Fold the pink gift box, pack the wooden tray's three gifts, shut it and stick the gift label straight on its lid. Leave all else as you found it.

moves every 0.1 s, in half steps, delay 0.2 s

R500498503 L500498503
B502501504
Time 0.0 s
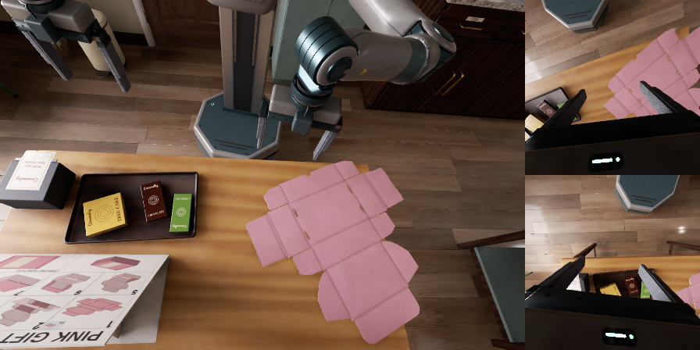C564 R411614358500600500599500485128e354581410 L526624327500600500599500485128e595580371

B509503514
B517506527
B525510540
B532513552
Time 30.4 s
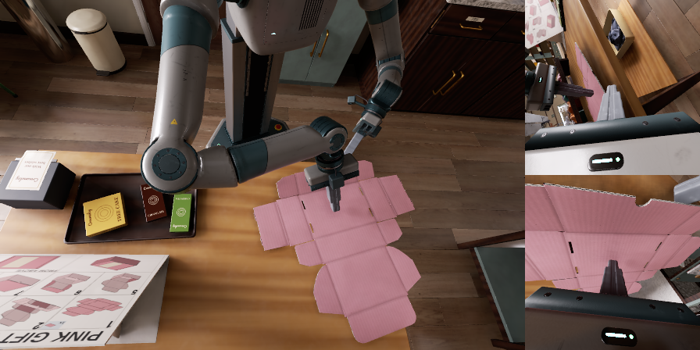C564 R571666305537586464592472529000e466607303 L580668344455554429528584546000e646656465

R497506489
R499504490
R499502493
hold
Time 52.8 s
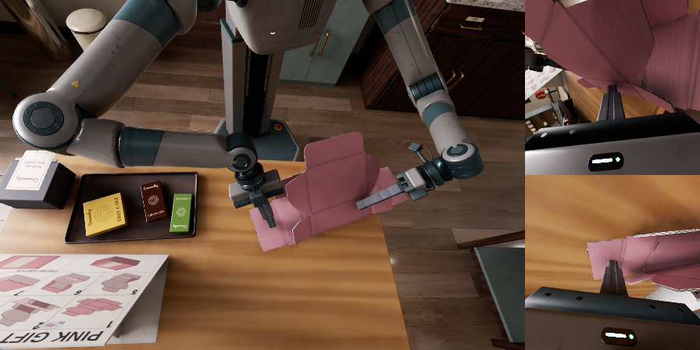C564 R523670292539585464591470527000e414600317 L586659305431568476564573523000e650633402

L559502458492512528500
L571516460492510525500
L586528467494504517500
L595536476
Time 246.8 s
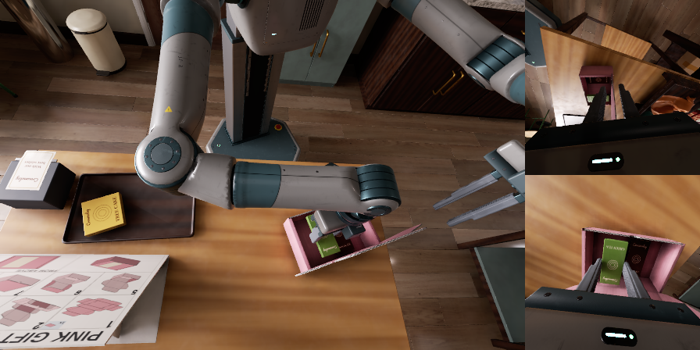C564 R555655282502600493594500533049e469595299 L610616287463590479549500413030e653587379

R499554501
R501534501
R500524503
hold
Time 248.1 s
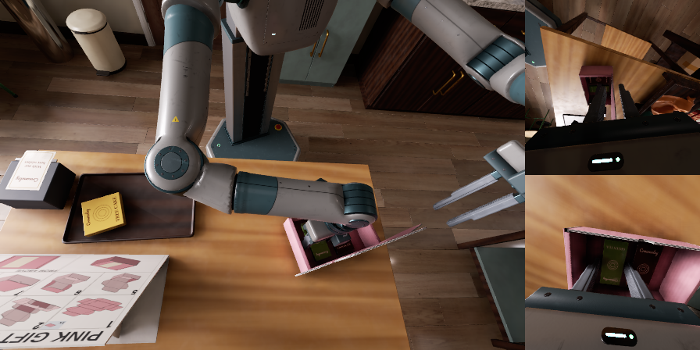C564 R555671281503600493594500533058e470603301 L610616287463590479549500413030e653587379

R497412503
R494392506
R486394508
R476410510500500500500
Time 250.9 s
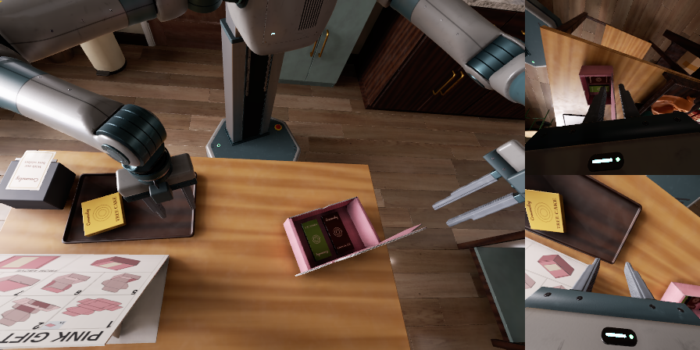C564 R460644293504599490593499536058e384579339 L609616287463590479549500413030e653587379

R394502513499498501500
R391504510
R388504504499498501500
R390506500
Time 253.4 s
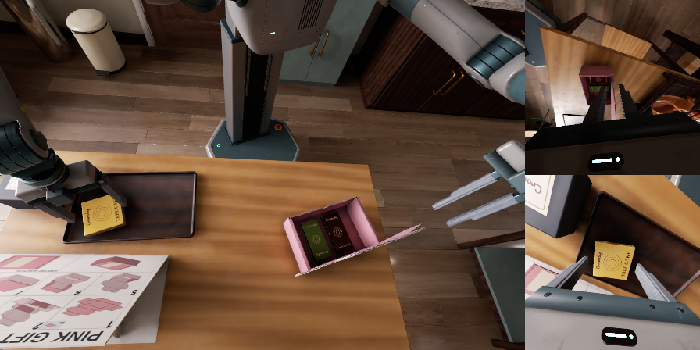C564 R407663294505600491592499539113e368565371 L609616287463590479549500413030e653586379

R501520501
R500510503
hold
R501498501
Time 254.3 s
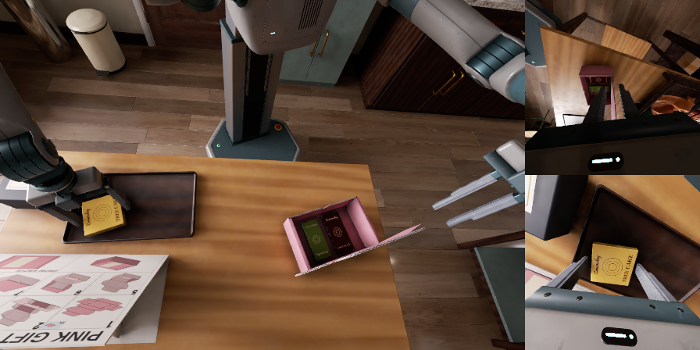C564 R407669294505599491592499539113e368566369 L609616287463590479549500413030e653586379

R500496503
R500496503500500500496
hold
R501498501500500500496
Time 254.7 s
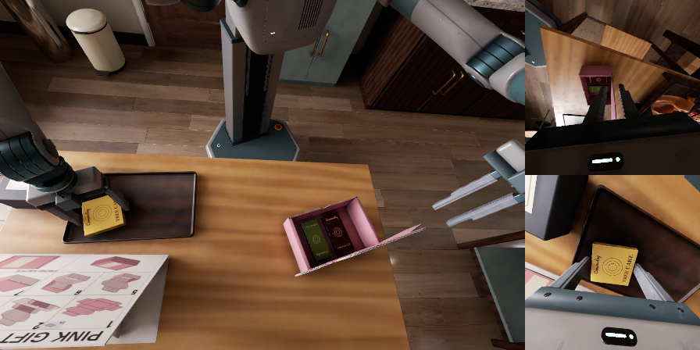C564 R407669294504600491592499539101e368566369 L609616287463590479549500413030e653586379

hold
R501498501500500500496
hold
R500498503499500501496
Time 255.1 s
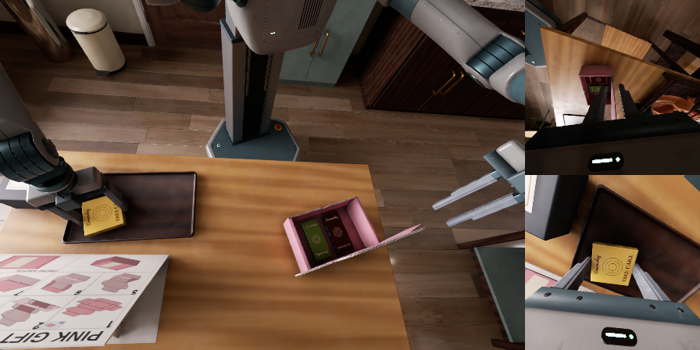C564 R407669294504600491592499539095e368566369 L609616287463590479549500413030e653586379

hold
hold
hold
R500498503500500500506
hold
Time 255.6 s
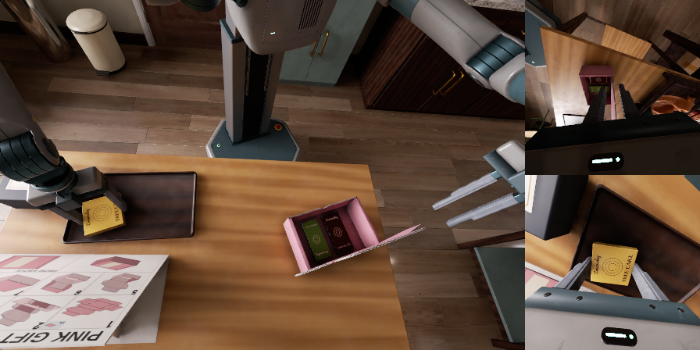C564 R407669294504600491592500539094e368566369 L609616287463590479549500413030e653586379

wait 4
R504464504
R508432506
R525414508e494496517
R544418513500502500500
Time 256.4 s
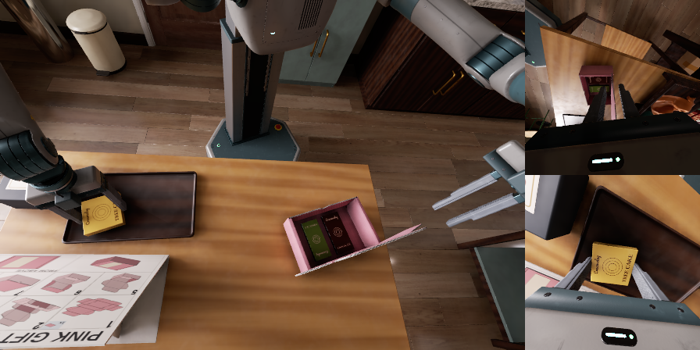C564 R407667294504599491592500539094e368566369 L609616287463591479549500413030e653586379

R569430513500504500500
R589442513
R603454507
R607462503500502500500
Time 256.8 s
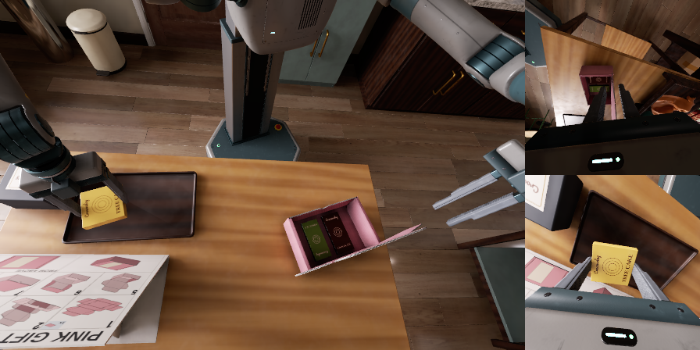C564 R415653296504599490593500538094e367565372 L609616288463590479549500413030e653586379

R607470497
R603476493499502499500
R600482490
R599484489501502499500
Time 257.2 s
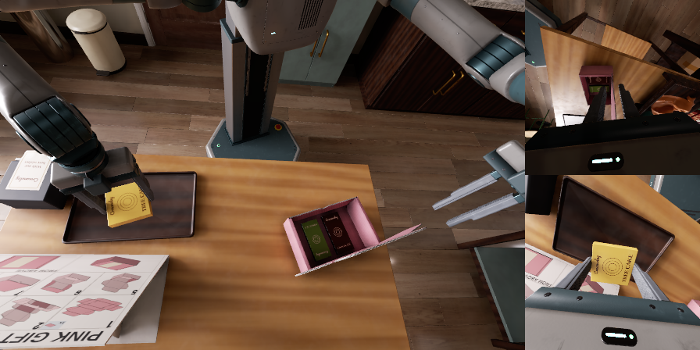C564 R433647296503599490593501537094e370568363 L609616287463591479549500413030e653586379

R600486487
R600486484
R602486483
R603486484499502499500
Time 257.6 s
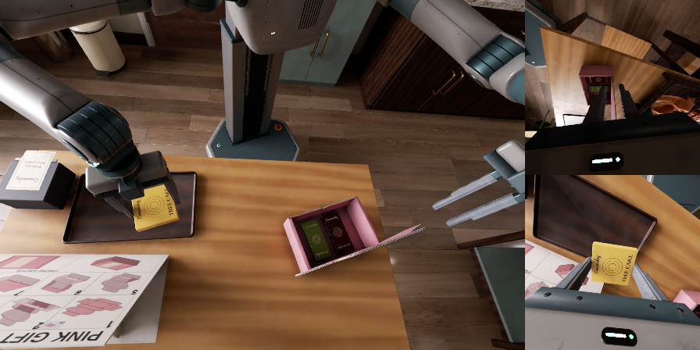C564 R450645293504600491593500536094e377574350 L609616287463591479549500413030e653586379

R603488484
R602490486
R605490486
R605490486e585522421
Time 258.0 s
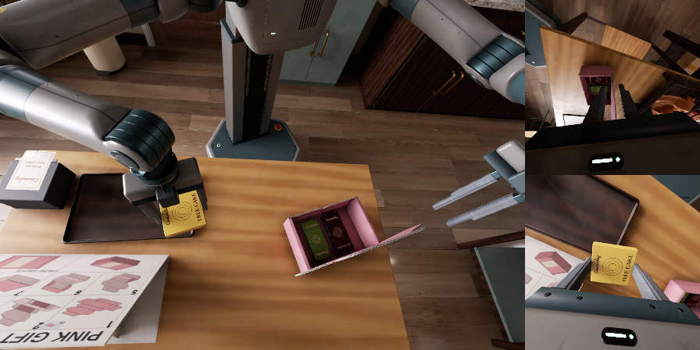C564 R467644290504599491594500535094e387580336 L609616287463591479549500413030e653586379

R606490484
R605492483
R605490483499502499500
R605492486
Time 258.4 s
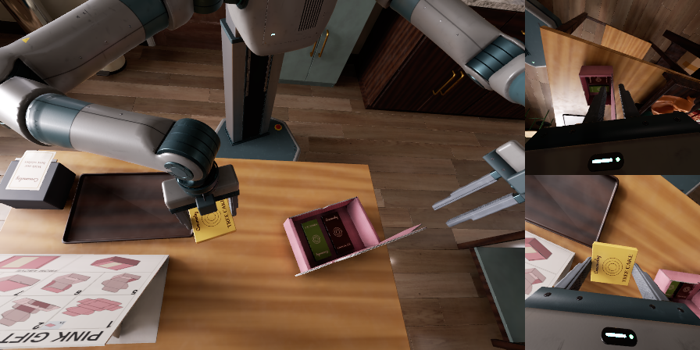C564 R485643287504600491594499535094e401584322 L609617287463591479549500413030e653587379

R605492486
R603494487
R603494487
R602494489499502501500
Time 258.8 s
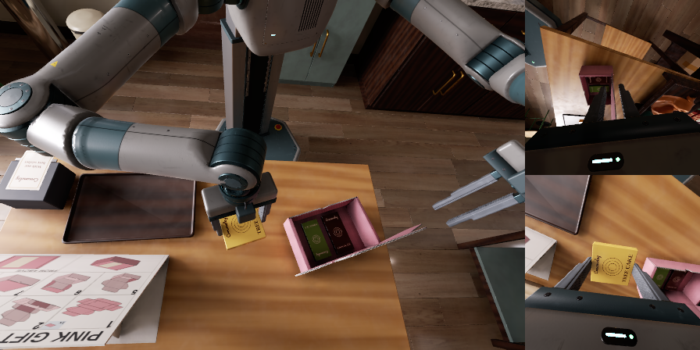C564 R503642284504599491594499534094e417587312 L609616287463591479549500413030e653587379

R602494492
R603496496
R603498504
R605500511
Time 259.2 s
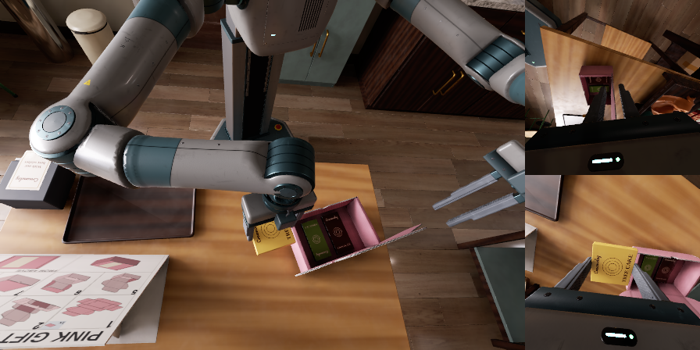C564 R520641281503600491594500533094e434588304 L609616287463591479549500413030e653587379

R603500518
R605502523
R602504523
R600506518
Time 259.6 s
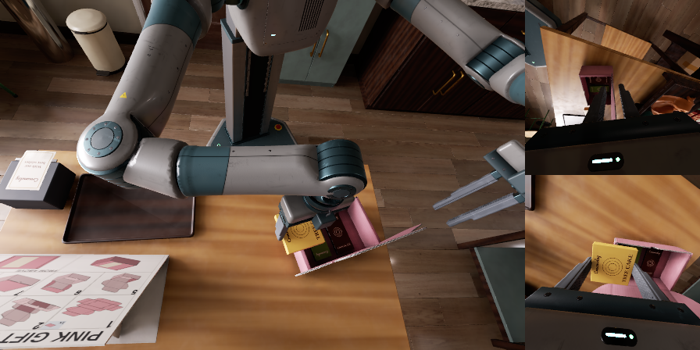C564 R538642283503600490594500533094e451589300 L609616287463590479549500413030e653587379

R602516511
R599530506
R576552500
R548570497
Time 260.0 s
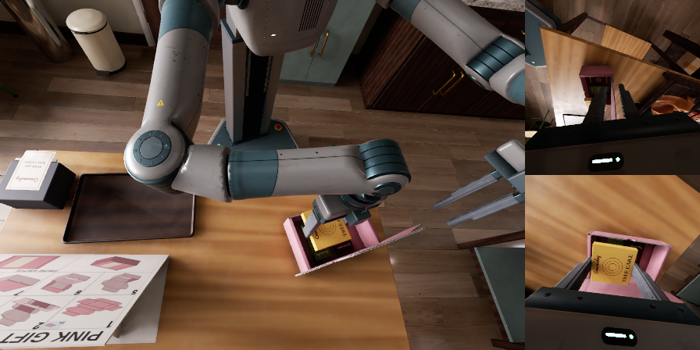C564 R555644285503600491594500533094e468590298 L610616287463590479549500413030e653587379

R521588496
R506594500
R500578500
R499554501
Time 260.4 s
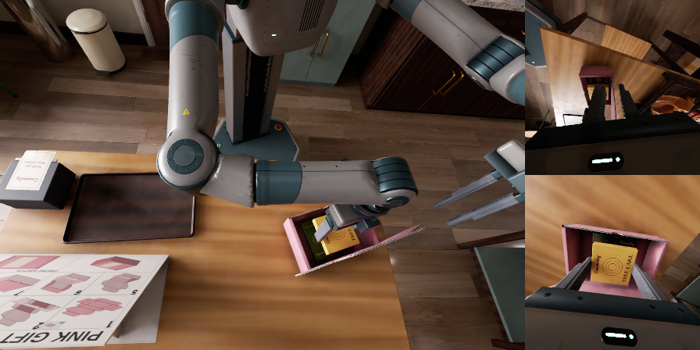C564 R564656285503599490594500533094e477595300 L610616288463590479549500413030e653587379

R500532503
R500520503
R499510501
hold
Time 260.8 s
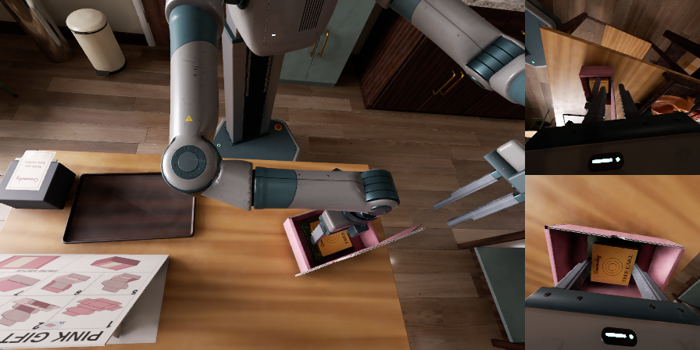C564 R564666285503599490594500533094e477601301 L610616287463590479549500413030e653587379

hold
R499498501 L499498501
hold
hold
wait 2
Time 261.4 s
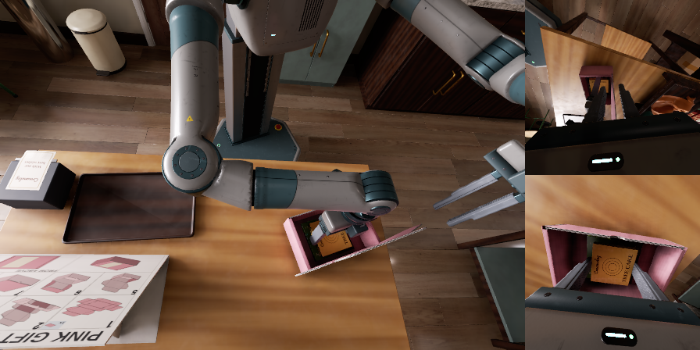C564 R564667285503599490594500533094e477602301 L610616287463590479549500413030e653587379

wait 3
R499498501500500500514
R499498501500500500512
hold
R500478503
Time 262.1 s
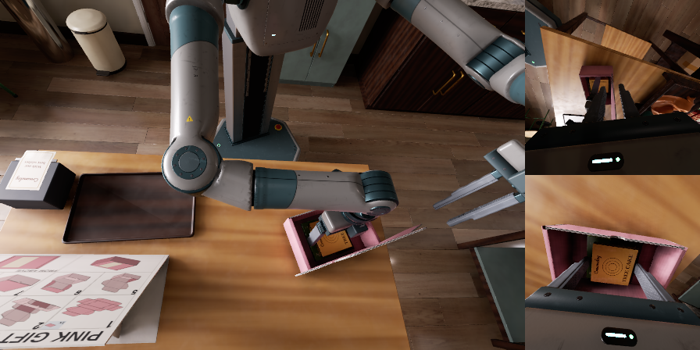C564 R564667285503599490594500533108e477602301 L610616288463590479549500413030e653587379

R500448506
R496420507500502500500
R490404513503506500500
R477404514503512500500
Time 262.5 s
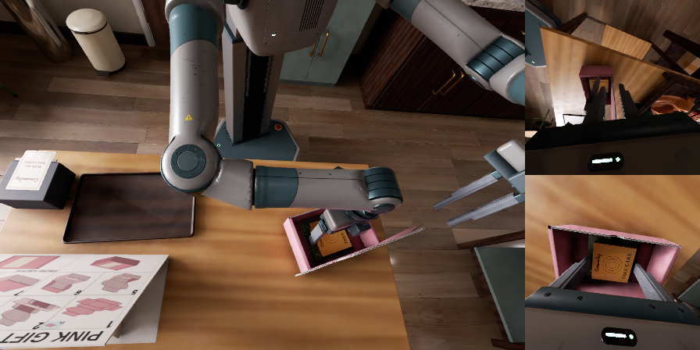C564 R564662285503599490594500533106e477600301 L610616287463590479549500413030e653587379

R465410516504520501500
R446420508504528501500
R429428500504536501500e449452492
R417436490504542501500e434448493
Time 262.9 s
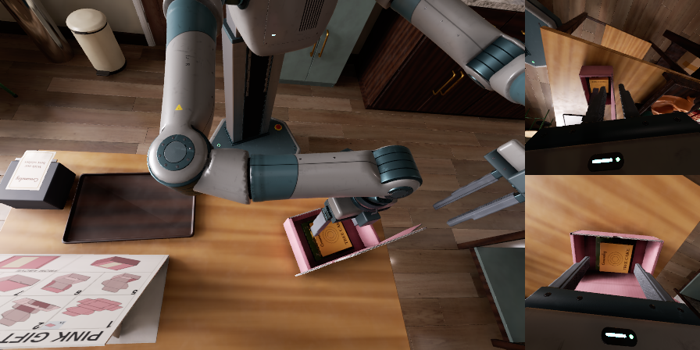C564 R560646287503600492597500525106e475592299 L610616288463590479549500413030e653587379

R411440484506544500500e428446496
R418446483506546500500e434438499
R431448482504544501500
R442448479504544501500
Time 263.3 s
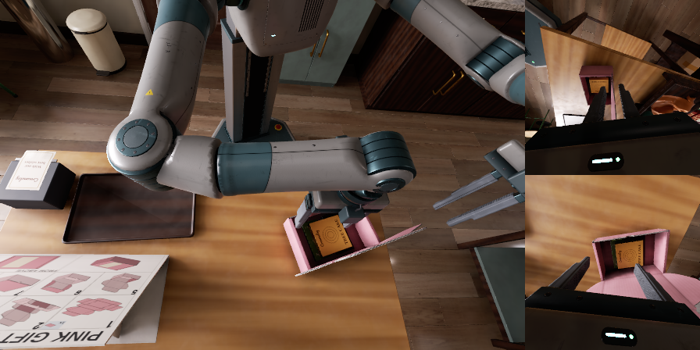C564 R546636285501600494600499501106e464584298 L610616288463590479549500413030e653587379

R449450477503544500500
R453452476503546500500e470468501
R456454476500546500500e476454504
R462458476500546500500
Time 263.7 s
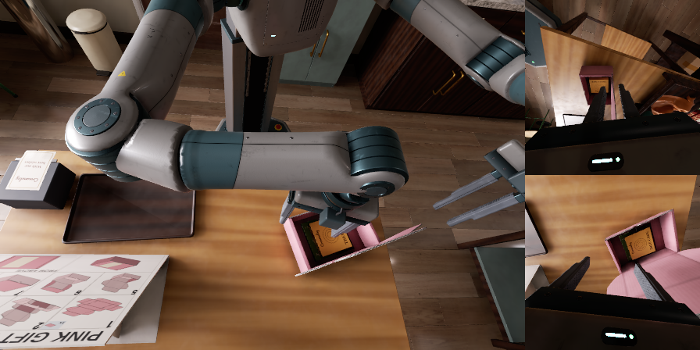C564 R537627281499600496597500475106e455576298 L610616287463590479549500413030e653587379

R467462473500544500500
R473466470503544500500
R479474470503544500500
R487480467503544497500
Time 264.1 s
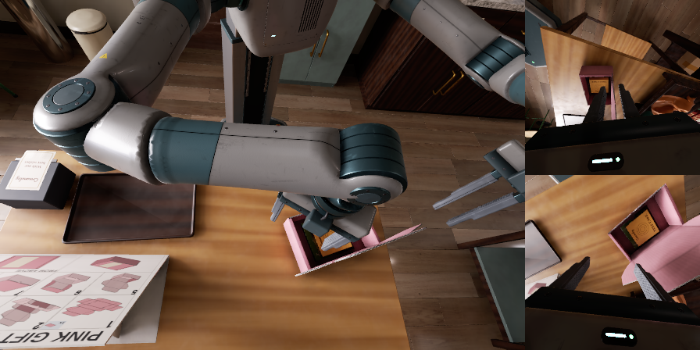C564 R530621277498600496587500450106e450569299 L609616288463590479549500413030e653587379

R494486466503544494500e503492500
R501490465504544493500
R507492462506544492500
R516494459506542492500
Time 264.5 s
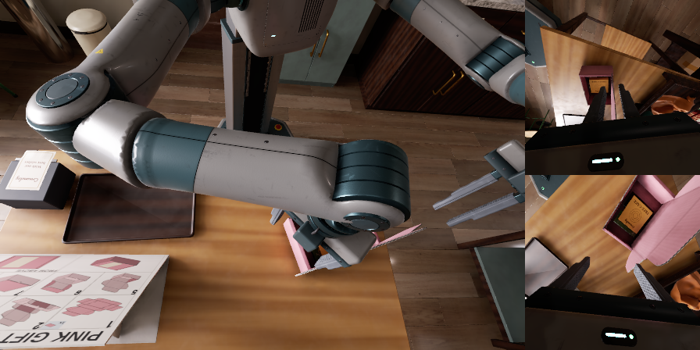C564 R528618271500600499570500429106e450568299 L609616287463590479549500413030e653587379

R521494456506542492500
R525496455504542490500
R528496452504544490500
R525496460503534492500
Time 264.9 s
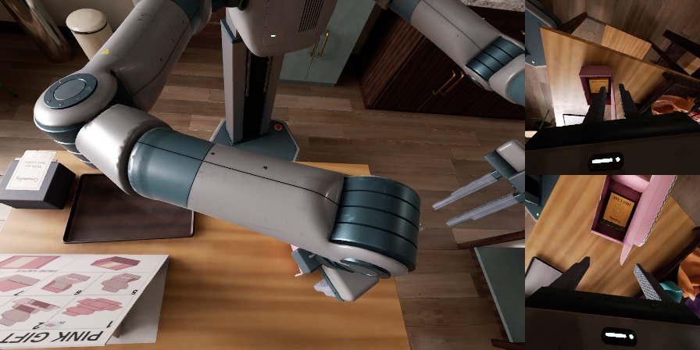C564 R531617263505600503550500414106e452567299 L609616287463590479549500413030e653587379

R517496477503520494500
hold
hold
hold
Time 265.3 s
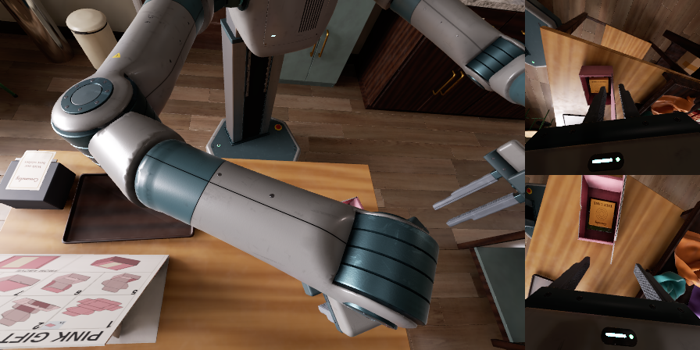C564 R535617257510599504534501406106e457567298 L609616287463590479549500413030e653587379

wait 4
R499498504
hold
hold
hold
R501510507497500500496 L496514501499502499500
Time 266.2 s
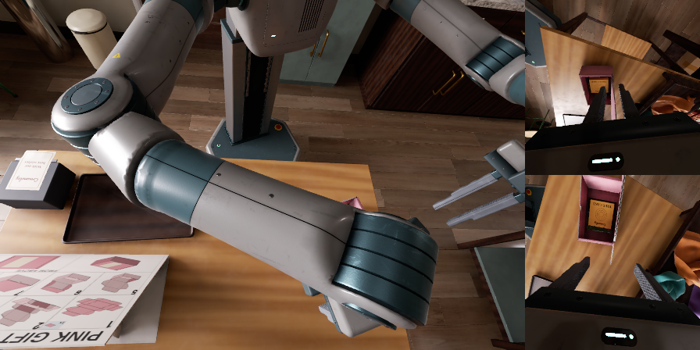C564 R535617257510599504534500406106e457568298 L609616287463590479549500413030e653587379

R504522510496500499500 L489528500
R506532511494500497496 L484542499496504499500
R504536507494500497500 L483544497496504499500
R503538506496500499496 L484544496496504499500
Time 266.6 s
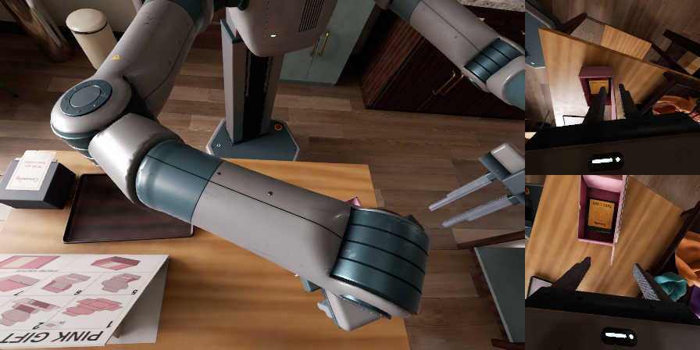C564 R535619258510599503534499406097e456568298 L608619287463591479548499413030e653588379

R503538506 L483542494
R504538504500500500496 L482542493
R504538504 L482542493
R506538503500500500496 L482544493
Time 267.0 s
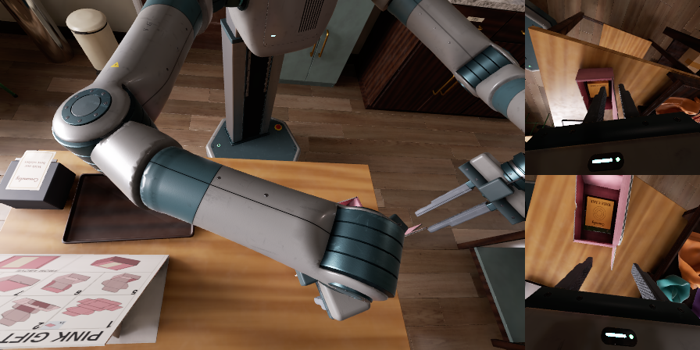C564 R536626258511599500534497406089e454572298 L606627286463590478547497412030e652593379

R504534501 L483542492
R503524503500500500496 L487528493
hold
R500502503500500500496
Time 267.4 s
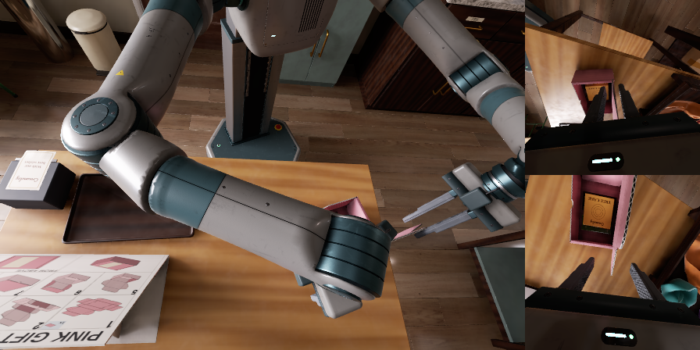C564 R537632258511599501534497406081e454576298 L603635284463590478547497412030e650597378

hold
R500498503500500500496
hold
R501498501500500500496
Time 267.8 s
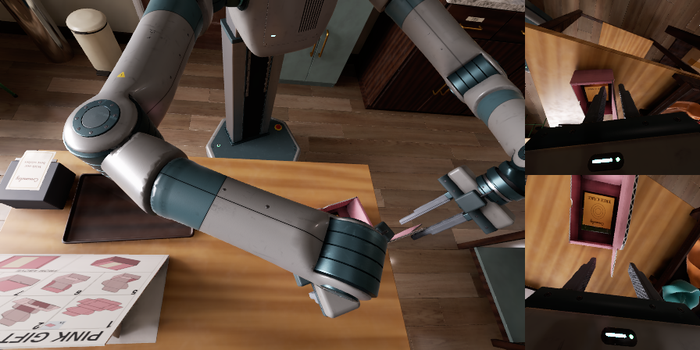C564 R537633258511599501534497406073e454576298 L602636284463590478547497412030e649598378

hold
R500496503497500500496 L499498501
hold
R500496503500500500496
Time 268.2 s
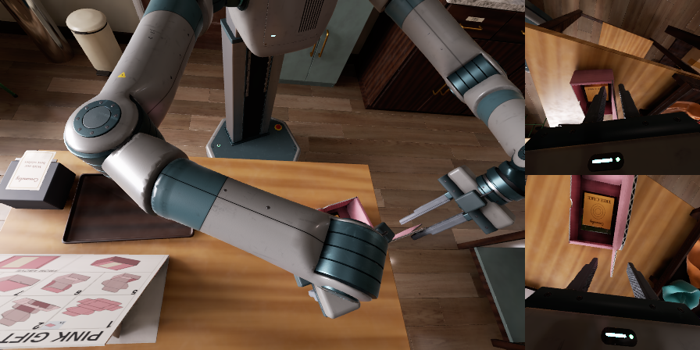C564 R537633258511599501534497406065e455577298 L602636284463590478547497412030e649598378

R500498503500500500500
R500498503500500500496
hold
R499498501500500500496
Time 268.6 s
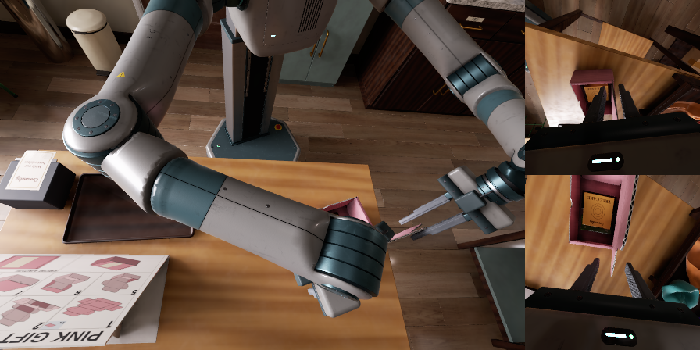C564 R537633258511599500534497406057e454576298 L602636284464590478547497412030e649598378

hold
R500498503500500500496
hold
R500498503500500500496
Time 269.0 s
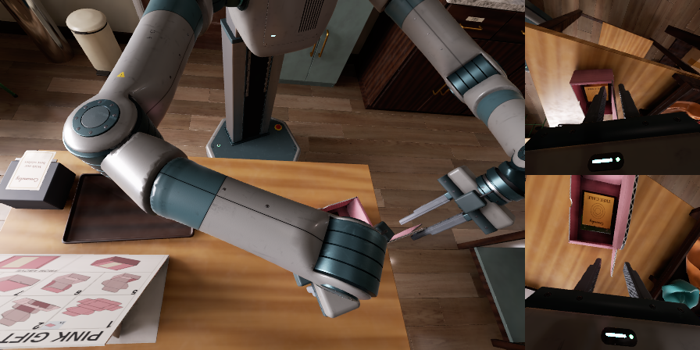C564 R537633258511599501534497406049e454576298 L602636284463590478547497412030e649598378

hold
R500498503500500500496
hold
R500498503500500500496
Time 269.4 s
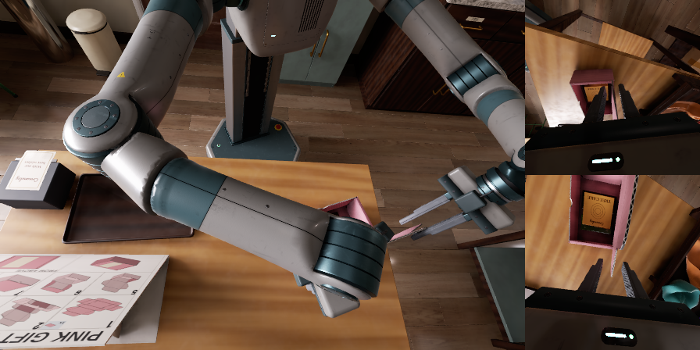C564 R537633258511599501534497406041e454577298 L602636284463590478547497412030e649598378

hold
R500496503500500500496
hold
R500496503500500500495 L500496503499500501495
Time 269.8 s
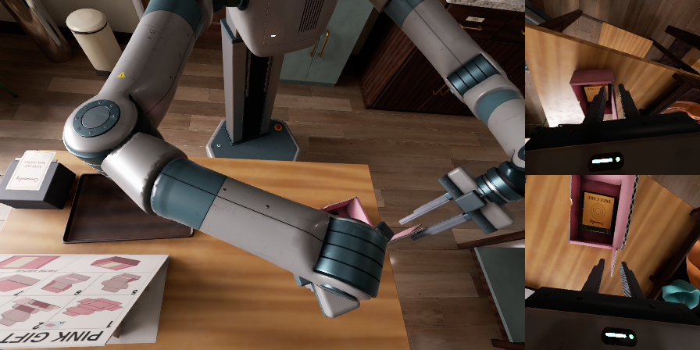C564 R537633258511599501534497406033e454577298 L602636284463590478547497412030e649598378

hold
R501498501500500500495 L500498503499500499495
hold
R500498503500500500495 L500498503500500500495
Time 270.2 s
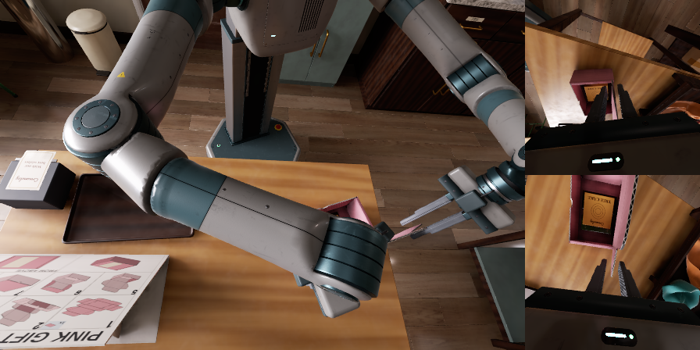C564 R537633258511599501534497406023e454576298 L602636284463590477547497412020e649599378

hold
R500498503500500500495 L500498503500500500495
R500498503
R500498503499500499496 L500498503500500500497
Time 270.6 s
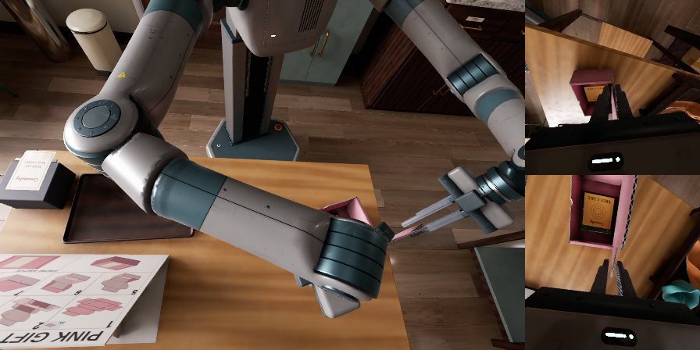C564 R537633258511599501534497406013e455576298 L602636284463590477547497412010e649599378

hold
R500498503499500501497 L500498503500500500497
hold
R500498503500500500497
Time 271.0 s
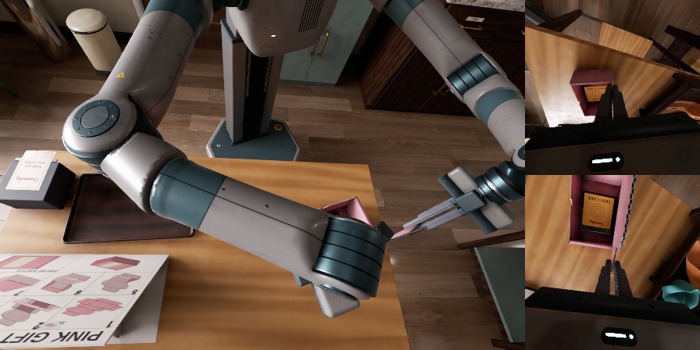C564 R537633258512599501534497406002e454577298 L602636284463590477547497412002e649599378

hold
hold
R499498507500514500505 L496498507499488501505
R497498511500528500500 L494498511499474501500
